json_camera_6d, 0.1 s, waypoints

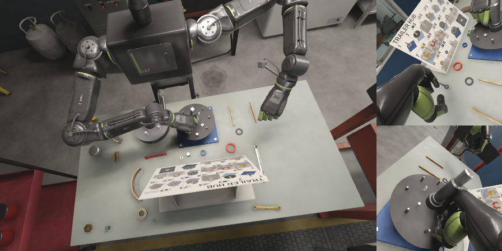R 0 5 912, 14 37 92, 99 -6 -12, 2, tips 18 33 106, 19 56 107, 6 45 62, -10 42 56, -22 42 51. L 313 -48 801, 12 40 91, 54 -80 28, 8, tips 18 -30 106, 18 -63 108, 7 -43 74, -10 -40 66, -22 -39 60. Base. Camera 1761, -11 -40 -91
{"right": {"position": [0.000, 0.005, 0.912], "rotation": [-0.005, -0.929, 0.369, 0.991, -0.055, -0.125], "gripper": 0.002, "thumb": [0.018, 0.033, 0.106], "index": [0.019, 0.056, 0.107], "middle": [0.006, 0.045, 0.062], "ring": [-0.010, 0.042, 0.056], "little": [-0.022, 0.042, 0.051]}, "left": {"position": [0.313, -0.048, 0.801], "rotation": [-0.836, -0.454, 0.309, 0.536, -0.796, 0.280], "gripper": 0.008, "thumb": [0.018, -0.030, 0.106], "index": [0.018, -0.063, 0.108], "middle": [0.007, -0.043, 0.074], "ring": [-0.010, -0.040, 0.066], "little": [-0.022, -0.039, 0.060]}, "base": [0.000, 0.000, 0.000]}

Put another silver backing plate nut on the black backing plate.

{"right": {"position": [-0.001, 0.007, 0.913], "rotation": [0.026, -0.929, 0.369, 0.991, -0.024, -0.131], "gripper": 0.000, "thumb": [0.018, 0.040, 0.104], "index": [0.020, 0.049, 0.104], "middle": [0.006, 0.045, 0.062], "ring": [-0.011, 0.042, 0.056], "little": [-0.021, 0.041, 0.051]}, "left": {"position": [0.312, -0.048, 0.800], "rotation": [-0.835, -0.456, 0.306, 0.537, -0.796, 0.280], "gripper": 0.007, "thumb": [0.018, -0.032, 0.106], "index": [0.018, -0.063, 0.107], "middle": [0.007, -0.043, 0.074], "ring": [-0.010, -0.040, 0.066], "little": [-0.021, -0.039, 0.058]}, "base": [0.000, 0.000, -0.001]}
